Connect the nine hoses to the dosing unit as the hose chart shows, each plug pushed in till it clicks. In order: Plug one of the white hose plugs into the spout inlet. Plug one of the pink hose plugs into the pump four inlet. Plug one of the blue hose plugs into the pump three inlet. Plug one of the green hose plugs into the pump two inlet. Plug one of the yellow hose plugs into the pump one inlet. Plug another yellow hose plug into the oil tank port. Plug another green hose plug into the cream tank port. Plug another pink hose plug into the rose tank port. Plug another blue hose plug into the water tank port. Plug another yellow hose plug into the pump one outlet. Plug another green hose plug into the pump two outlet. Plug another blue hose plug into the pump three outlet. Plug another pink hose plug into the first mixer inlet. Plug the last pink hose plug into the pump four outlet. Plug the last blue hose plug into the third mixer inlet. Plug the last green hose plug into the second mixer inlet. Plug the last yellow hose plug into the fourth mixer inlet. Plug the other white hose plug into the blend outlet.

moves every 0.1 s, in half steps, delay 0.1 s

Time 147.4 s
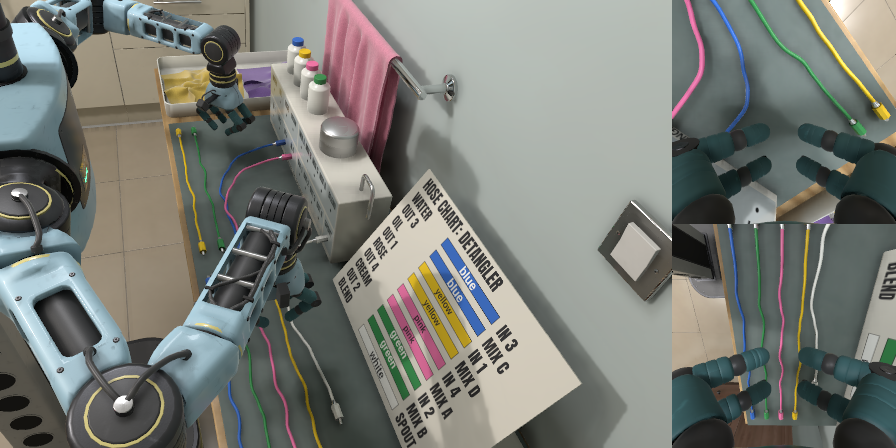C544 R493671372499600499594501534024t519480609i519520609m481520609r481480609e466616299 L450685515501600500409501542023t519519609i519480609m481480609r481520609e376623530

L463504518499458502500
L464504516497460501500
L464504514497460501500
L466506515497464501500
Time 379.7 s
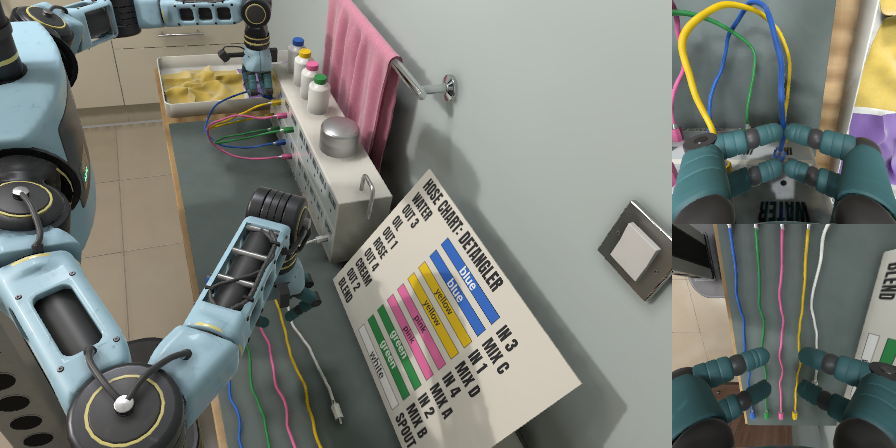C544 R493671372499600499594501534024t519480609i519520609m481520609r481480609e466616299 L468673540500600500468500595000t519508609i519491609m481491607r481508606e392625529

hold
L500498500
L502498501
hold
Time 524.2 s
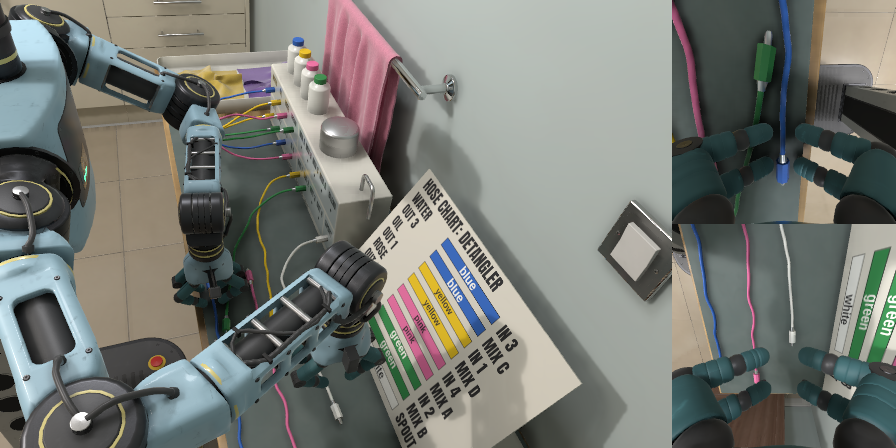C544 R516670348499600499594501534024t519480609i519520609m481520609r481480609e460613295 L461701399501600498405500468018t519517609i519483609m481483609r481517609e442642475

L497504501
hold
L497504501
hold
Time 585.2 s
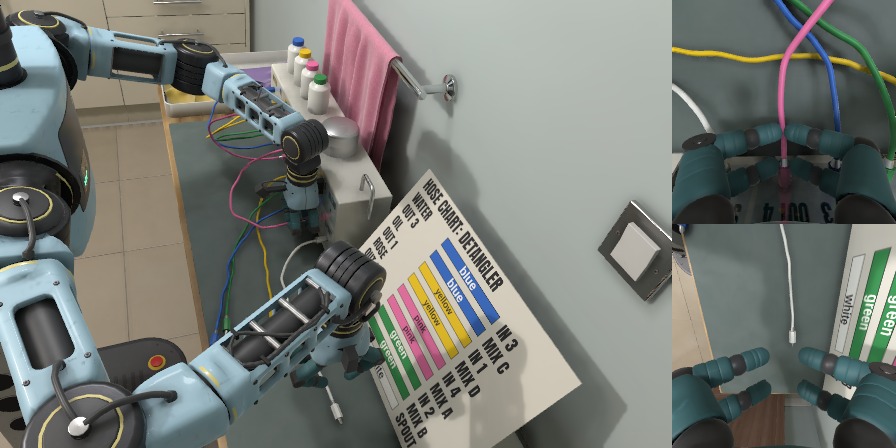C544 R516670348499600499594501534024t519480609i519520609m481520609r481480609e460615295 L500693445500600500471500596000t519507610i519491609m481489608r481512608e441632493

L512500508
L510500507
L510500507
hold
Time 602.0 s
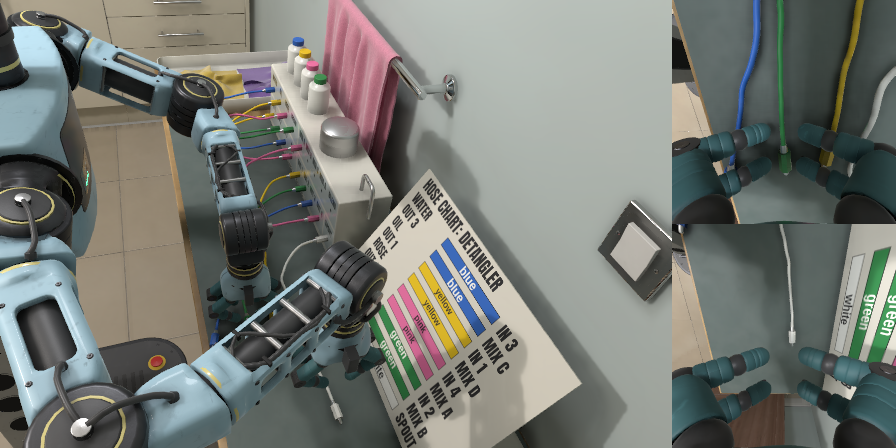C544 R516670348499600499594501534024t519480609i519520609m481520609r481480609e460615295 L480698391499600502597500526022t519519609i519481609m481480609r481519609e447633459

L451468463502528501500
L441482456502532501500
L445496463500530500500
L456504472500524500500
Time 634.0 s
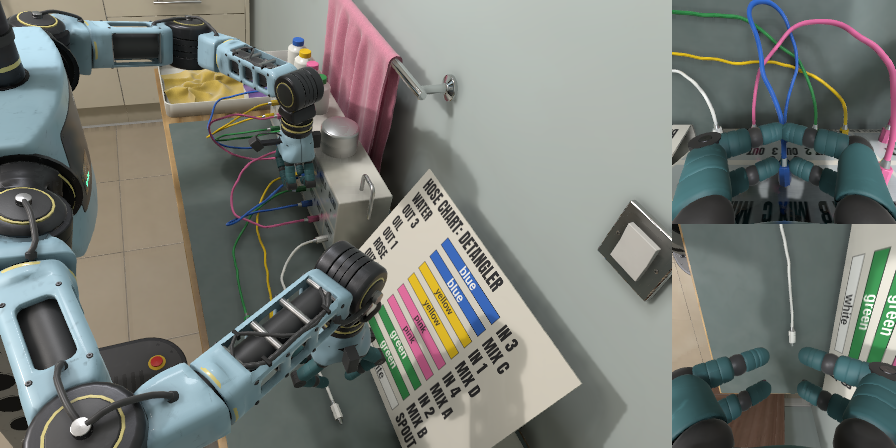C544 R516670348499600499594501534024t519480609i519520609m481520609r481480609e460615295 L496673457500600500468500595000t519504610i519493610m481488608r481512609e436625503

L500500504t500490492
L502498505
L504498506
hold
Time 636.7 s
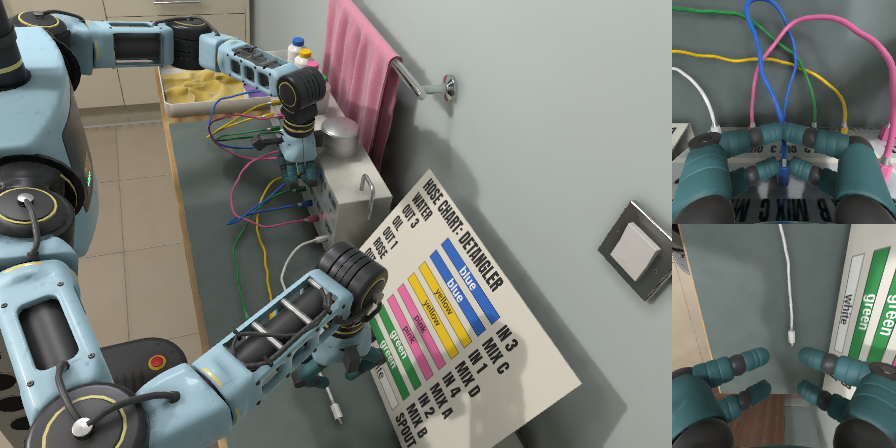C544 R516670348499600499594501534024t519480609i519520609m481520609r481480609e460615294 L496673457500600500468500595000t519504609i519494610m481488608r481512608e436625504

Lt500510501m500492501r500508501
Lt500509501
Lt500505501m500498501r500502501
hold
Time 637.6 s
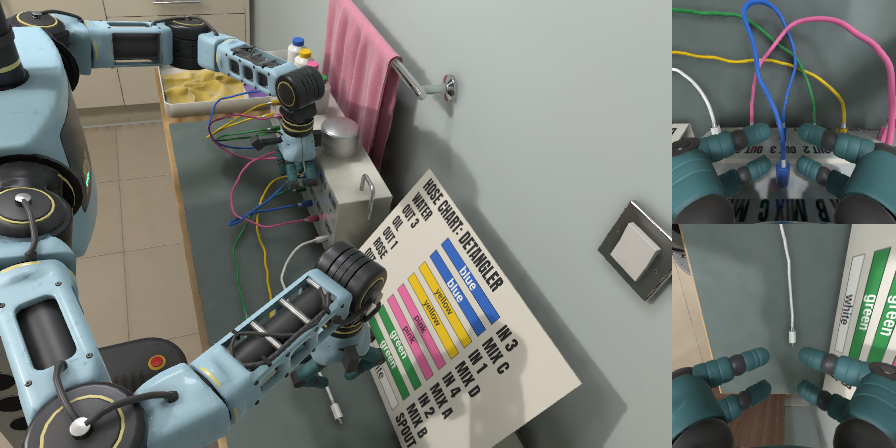C544 R516670348499600499594501534024t519480609i519520609m481520609r481480609e460615295 L496673457500600500468500595023t519520609i519481609m481480609r481520610e436625504

L491468500500502500500
L489474499
L488480497500504500500
L488486492500506500500
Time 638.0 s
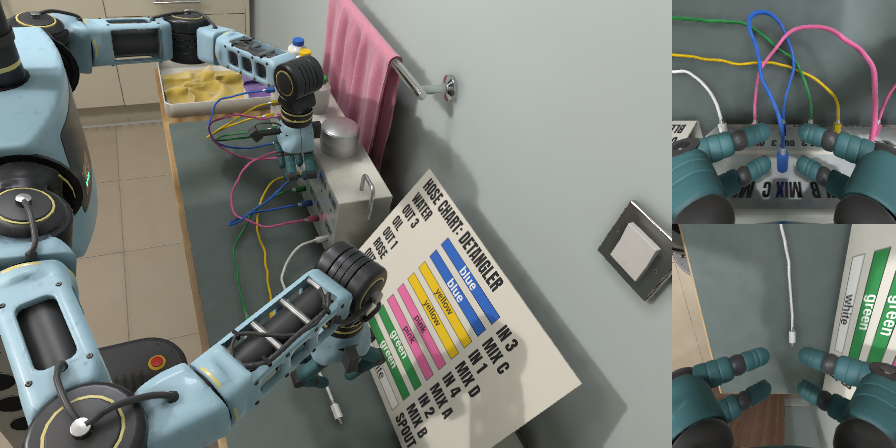C544 R516670348499600499594501534024t519480609i519520609m481520609r481480609e460616295 L495668457501600500469500595023t519520609i519481609m481480609r481520610e436622504

L489490486500510500500
L489490477500516500500
L489492468500520500500
L489490459498528499500
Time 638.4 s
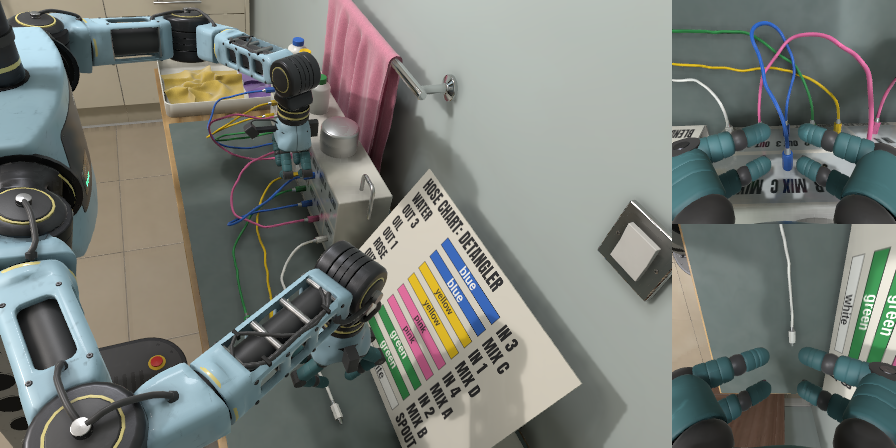C544 R516670348499600499594501534024t519480609i519520609m481520609r481480609e460616295 L494666455501600500474500597023t519520609i519481609m481480609r481520610e436621504

L488492452498532499500
L486492442500540500500
L485494438500542500500
L485494433500544500500
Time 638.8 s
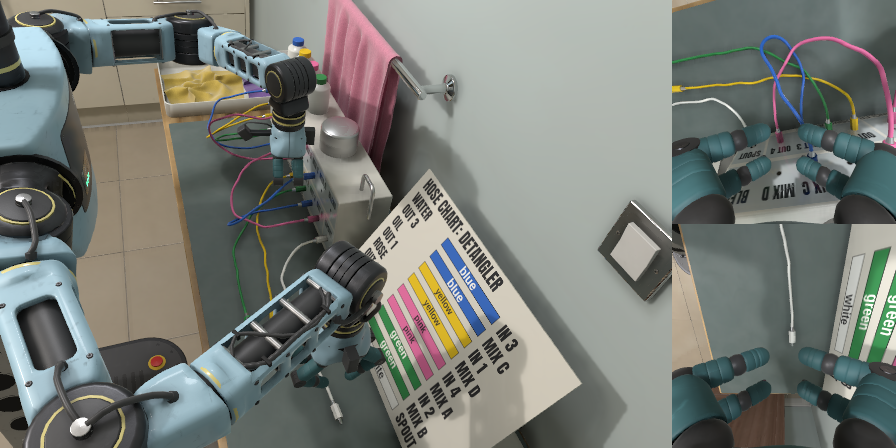C544 R516670348499600499594501534024t519480609i519520609m481520609r481480609e460616295 L492665447501600499492501600023t519520609i519481609m481480609r481520610e439621501

L485498433500544500500
L483502434500546500500
L481508433500546500500
L479512432498546499500
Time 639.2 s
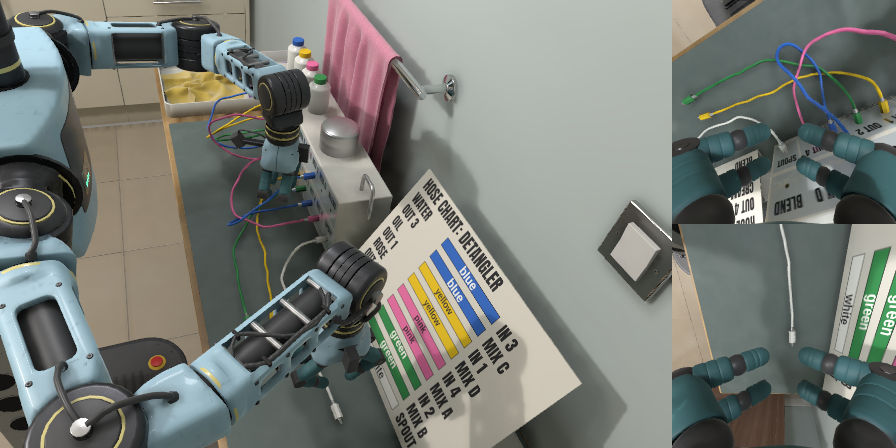C544 R516670348499600499594501534024t519480609i519520609m481520609r481480609e460616295 L490664435500600500519500598023t519520609i519481609m481480609r481520610e443621494

L478516430500546500500
L477522432500546500500e517502455
L477526432499546502500
L478530434499546502500
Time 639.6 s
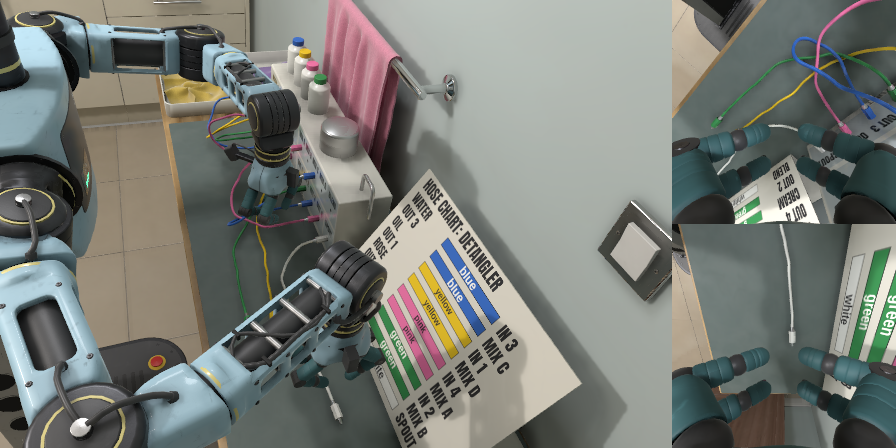C544 R516670348499600499594501534024t519480609i519520609m481520609r481480609e460616295 L487667423500600500545500589023t519520609i519481609m481480609r481520610e446621487

L479532437500544500500
L483532439500542500500
L484534441500540500500
L486534447500536500500
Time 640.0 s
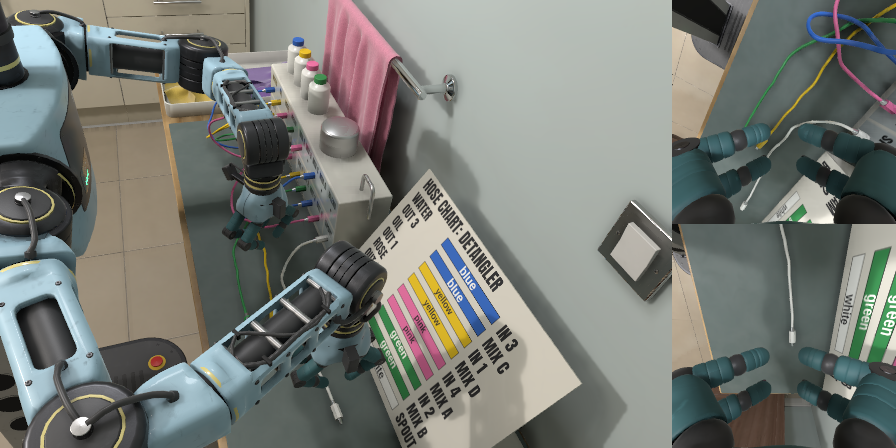C544 R516670348499600499594501534024t519480609i519520609m481520609r481480609e460615295 L484673412499600501567500574023t519520609i519481609m481480609r481520610e448623478

L486534451498534499500
L485534457498530499500
L485538462500528500500
L488538465500524500500
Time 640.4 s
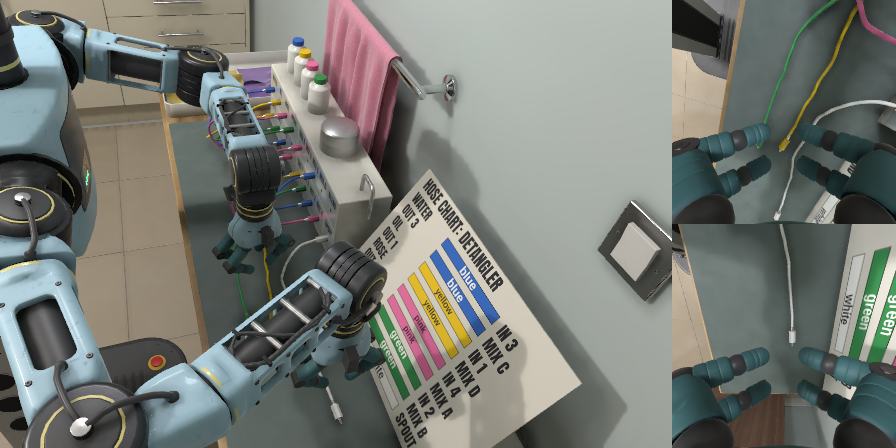C544 R516670348499600499594501534024t519480609i519520609m481520609r481480609e460615295 L482679403499600501581500559023t519520609i519481609m481480609r481520610e449625471

L490536471501522498500
L491534473498520499500
L492532476498518499500
L494530480500516500500
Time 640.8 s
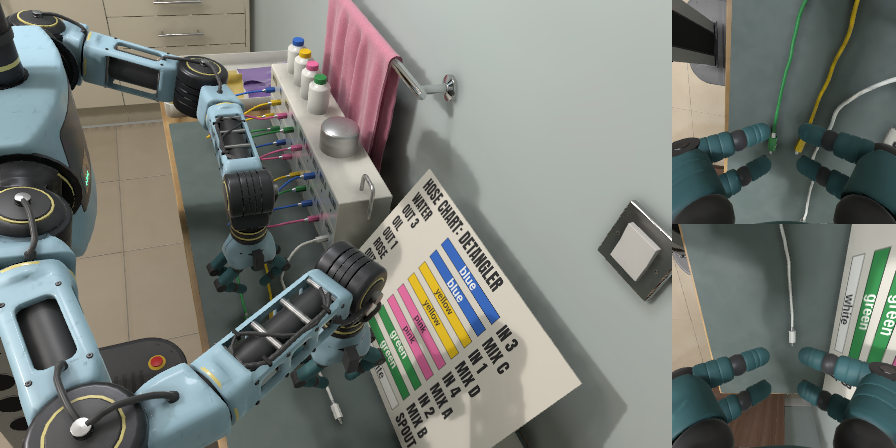C544 R516670348499600499594501534024t519480609i519520609m481520609r481480609e460615295 L480685397499600501588500547023t519520609i519481609m481480609r481520610e449628466

L493528481501514498500
L495524482501512498500
L494522484498510499500
L496514489498508499500
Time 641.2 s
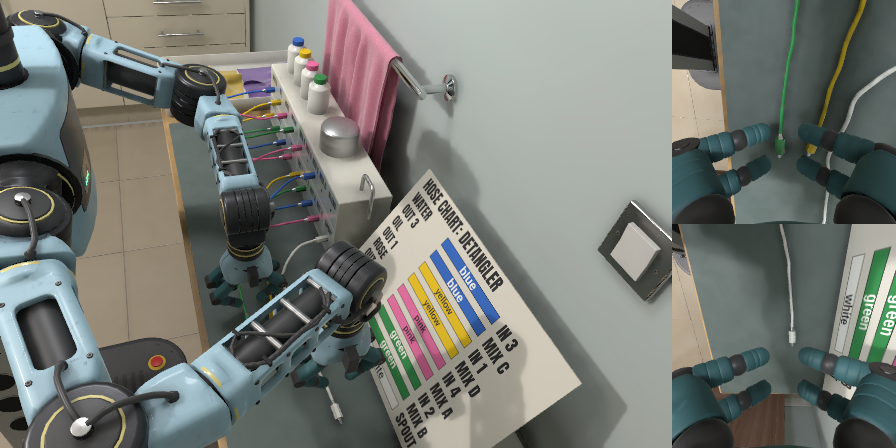C544 R516670348499600499594501534024t519480609i519520609m481520609r481480609e460615295 L480691393499600502592500539023t519520609i519481609m481480609r481520610e448630462

hold
hold
hold
hold
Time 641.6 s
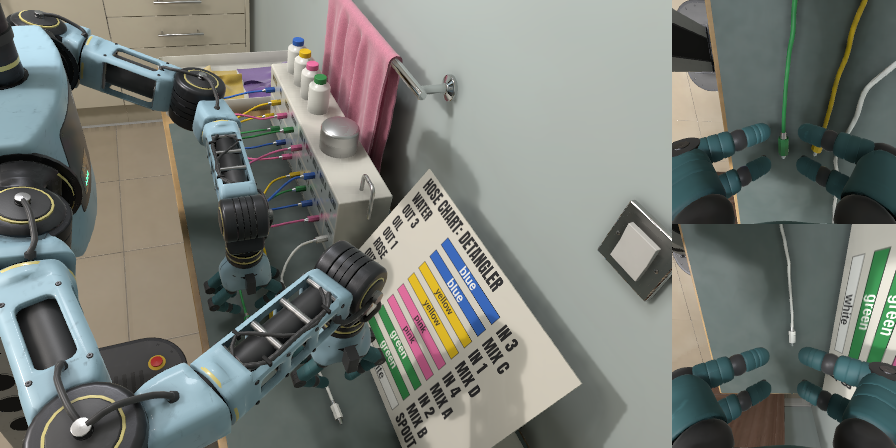C544 R516670348499600499594501534024t519480609i519520609m481520609r481480609e460615295 L480693392499600501594500535023t519520609i519481609m481480609r481520610e448631461

L496504503
L496508503
L496512505502502501500
L496514505
L496514505
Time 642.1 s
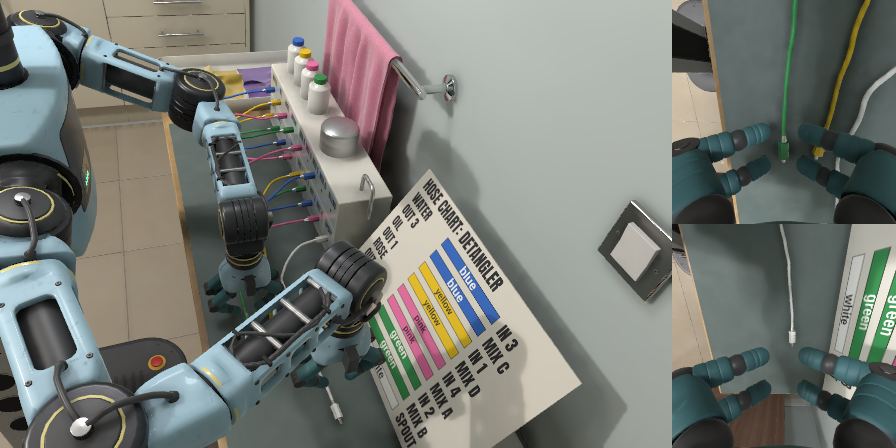C544 R516670348499600499594501534024t519480609i519520609m481520609r481480609e460615295 L479694392499600502594500535023t519520609i519481609m481480609r481520610e448631461

L497512505
L497512505
L496512503500502500500
L496514503
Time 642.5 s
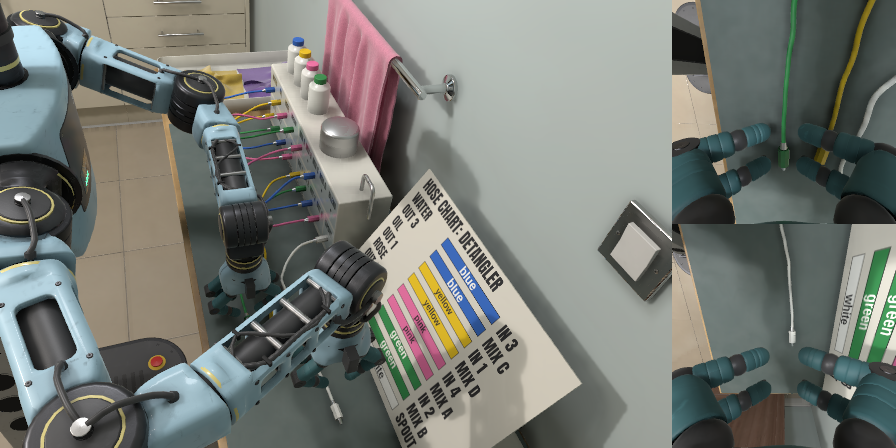C544 R516670348499600499594501534024t519480609i519520609m481520609r481480609e460615295 L479697393499600502594500535023t519520609i519481609m481480609r481520610e448632461

L497514501
L497514501
L497514501
L497512501
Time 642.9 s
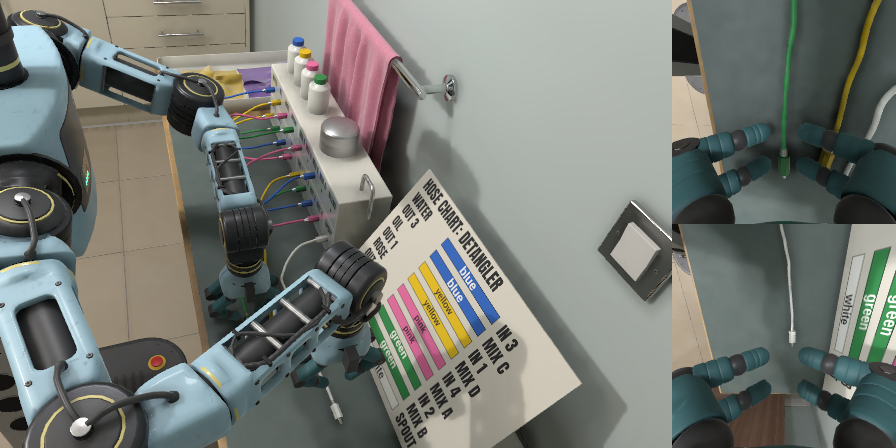C544 R516670348499600499594501534024t519480609i519520609m481520609r481480609e460615295 L479699393499600502594501534023t519520609i519481609m481480609r481520610e447633460

L497510501
L497508501
L497506501
L497504501
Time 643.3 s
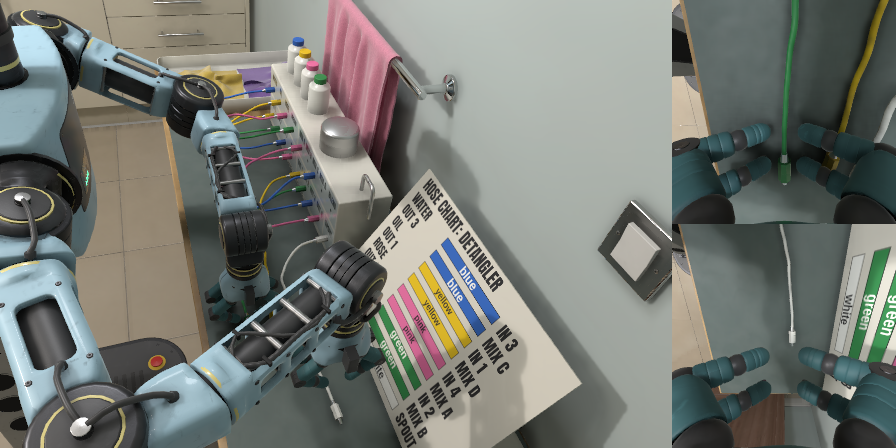C544 R516670348499600499594501534024t519480609i519520609m481520609r481480609e460615295 L479701393499600502594501534023t519520609i519481609m481480609r481520610e447634460

L497504501
L497504501
L497504501
L497504501
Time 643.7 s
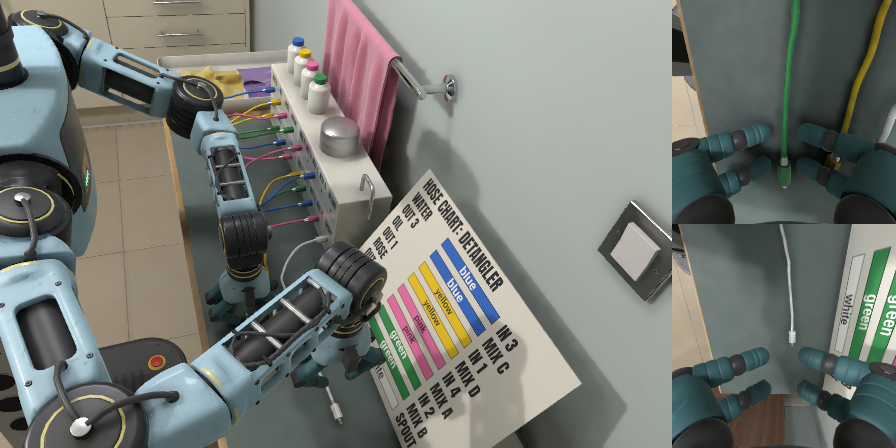C544 R516670348499600499594501534024t519480609i519520609m481520609r481480609e460615295 L479702393499600502594500534023t519520609i519481609m481480609r481520609e447635460

L497506501
L497498501
Lr500499500
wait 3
Lr500501500
Lt500495500i500505500m500505500r500495500
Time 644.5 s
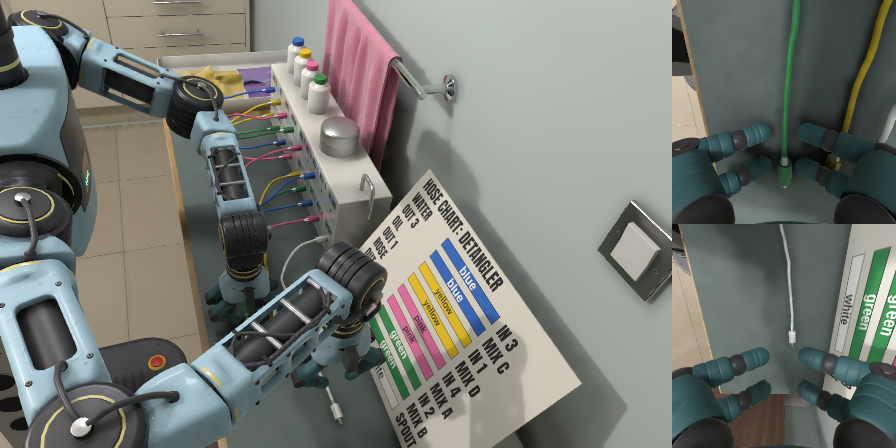C544 R516670348499600499594501534024t519480609i519520609m481520609r481480609e460615295 L479702393499600502594500534023t519520609i519481609m481480609r481519609e447635460

hold
Lt500495500i500505500m500505500r500495500
Lt500495500i500505500m500505500r500495500
Lt500495500i500505500m500505500r500495500
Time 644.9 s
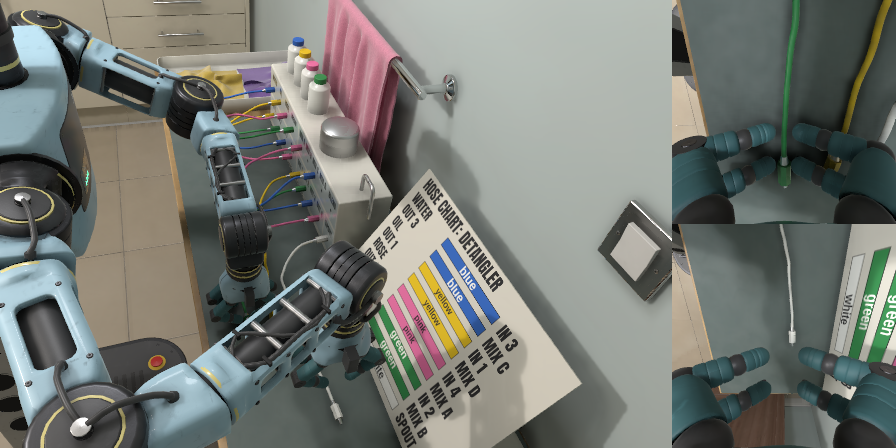C544 R516670348499600499594501534024t519480609i519520609m481520609r481480609e460615295 L479702393499600502594500534013t519514609i519485609m481485609r481515609e447635460

Lt500495500i500505500m500505500r500495500
Lt500495500i500505500m500500499r500501500
Lt500495500i500505500r500501499
Lt500495500i500505500
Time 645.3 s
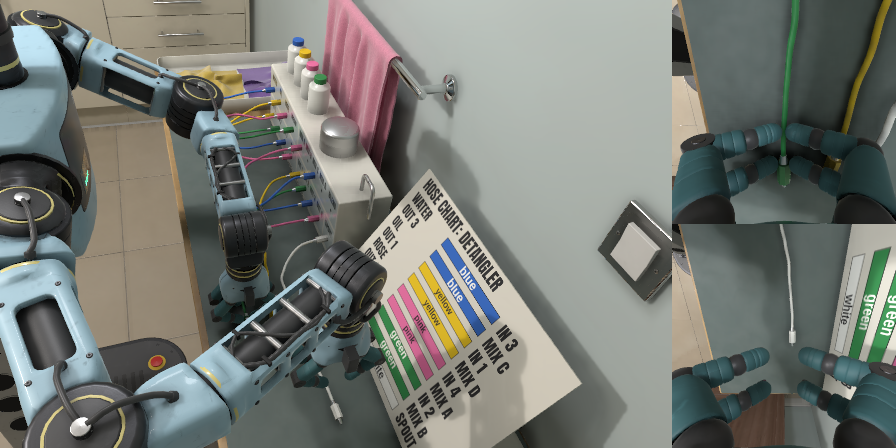C544 R516670348499600499594501534024t519480609i519520609m481520609r481480609e460615295 L479702393499600502594500534001t519508609i519491609m481486610r481513610e447635460

L497502501t500495499i500505500
Lt500494499i500506499
L497502501t500498498i500503498m500502499r500497499
L497504501t500496496i500506495m500505497r500495497
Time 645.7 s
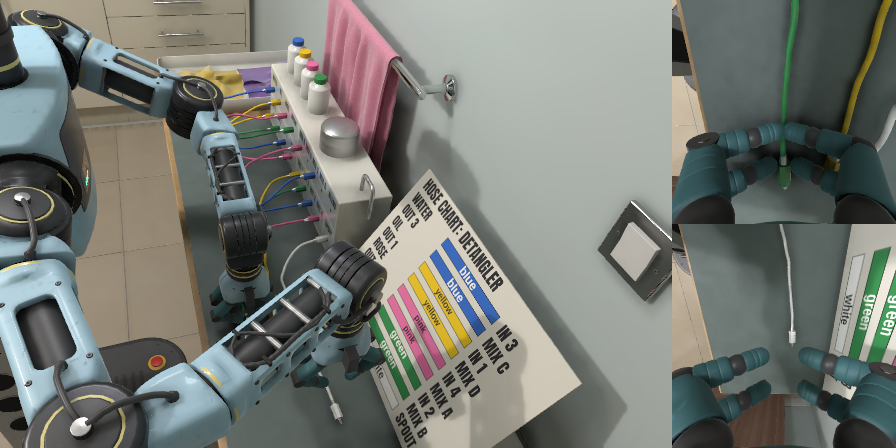C544 R516670348499600499594501534024t519480609i519520609m481520609r481480609e460615295 L479702393499600502594500534000t519506611i519492611m481486609r481514609e447635460

Lm500506497r500494497
L497502501
L497500501r500496498
hold
L497502501
Lm500504498
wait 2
L497490501t500494496i500508495m500506497r500494497
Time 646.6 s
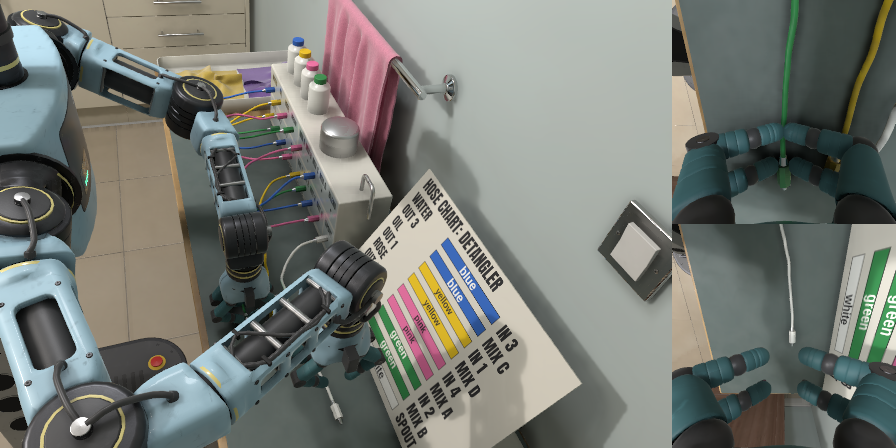C544 R516670348499600499594501534024t519480609i519520609m481520609r481480609e460615295 L479702393499600502594500534000t519506610i519492610m481487608r481512609e447635460

L496482503i500509494m500507496r500493496
L496474503
L496472505
L495474506
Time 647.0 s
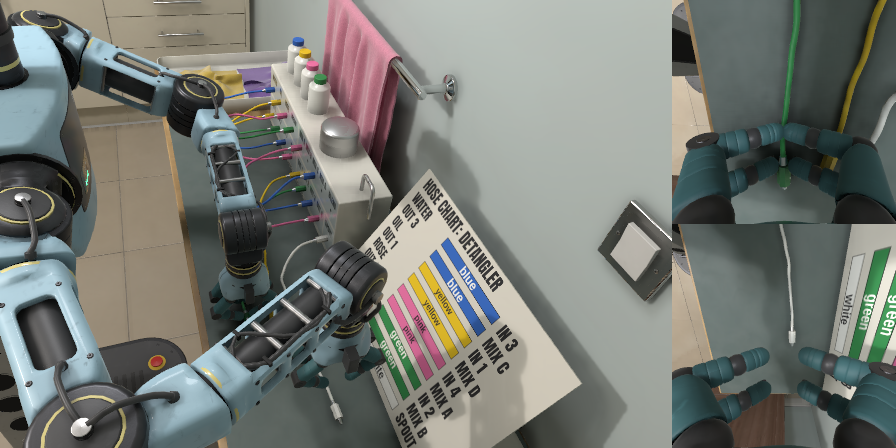C544 R516670348499600499594501534024t519480609i519520609m481520609r481480609e460615295 L479699393499600502594500534000t519506610i519493610m481487609r481512609e447634461

L489478508
L481480511500504500500
L471482515500506500500
L458484518498510499500
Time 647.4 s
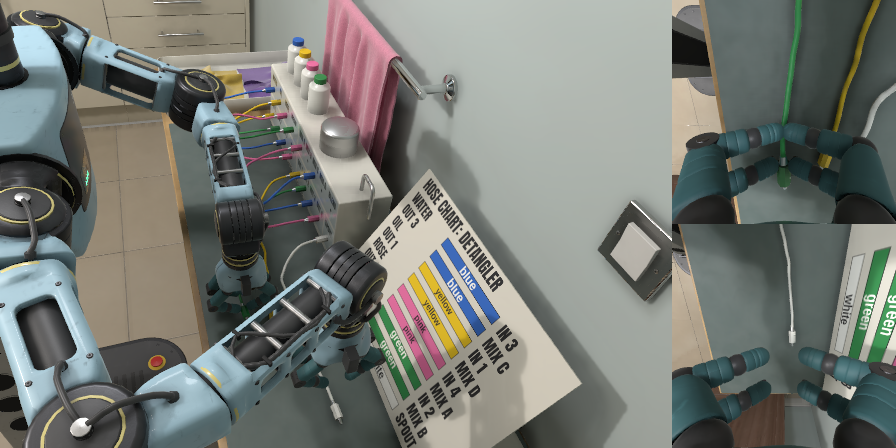C544 R516670348499600499594501534024t519480609i519520609m481520609r481480609e460615295 L477696394499600502595500533000t519506610i519493610m481487609r481512609e448633463

L450486521498510499500
L443486526498510499500
L441486530
L442486539500502500500
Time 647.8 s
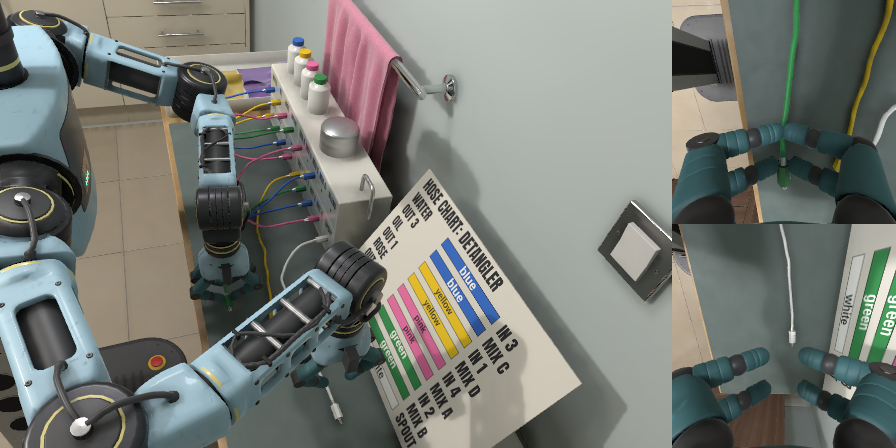C544 R516670348499600499594501534024t519480609i519520609m481520609r481480609e460615295 L469693398500600501596499527000t519506610i519493610m481487609r481512609e447633469

L443486546499494502500
L443488555499486502500
L442488561499478502500
L443488568499470502500
